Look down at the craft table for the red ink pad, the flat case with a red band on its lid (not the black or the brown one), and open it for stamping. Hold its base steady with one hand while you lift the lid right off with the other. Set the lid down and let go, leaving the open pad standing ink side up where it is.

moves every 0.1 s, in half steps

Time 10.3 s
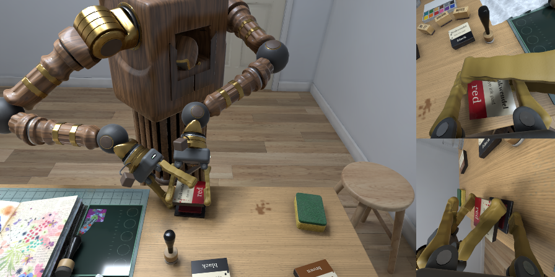C535 R492636373579551467453586520100e372604410 L495637368495565424400500506075e548576459

R477472498502502500500 L532492486
R464450493505504497500 L562490471
R455428487509506496500e478438472 L589492458500496500500
R450412483515510493500e475430474 L604506451
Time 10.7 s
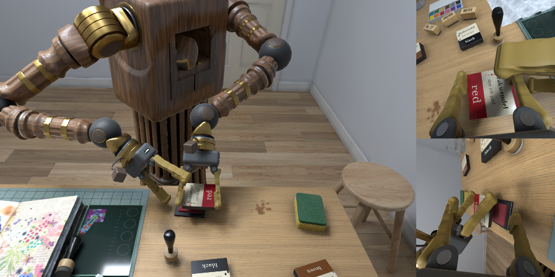C535 R487630371579552467454586523100e368597410 L503636364496565424400500505075e550574460

R451404479519512492500e477434478 L610526449500494500500
R455398476522514489500e484444481 L594546459
R458396474524516489500e490456482 L566558475
R462400475524516489500e500468478 L535552489500496498500
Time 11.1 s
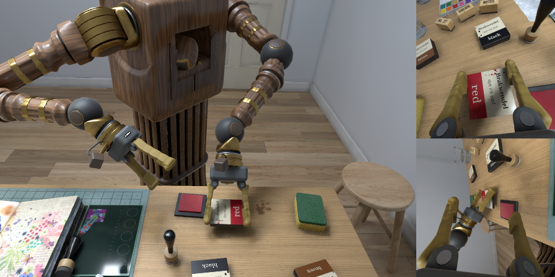C535 R480614367579552467459584536100e363587411 L519642355498565424400500503075e551576461

R467412480522514489500e505476475 L514540499
R475434485517510493500e507486472 L503522505
Re510486467 L500512508500500500500
L496504509
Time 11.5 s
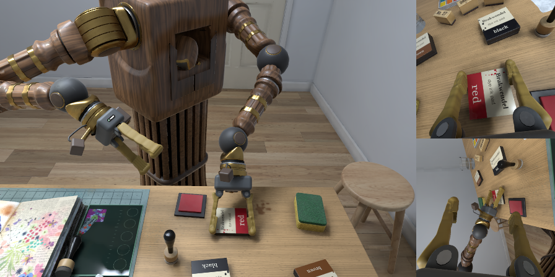C535 R476603364579552467465581547100e361586413 L521647354499564423400500501075e549580461

hold
hold
hold
L496504509502500500517
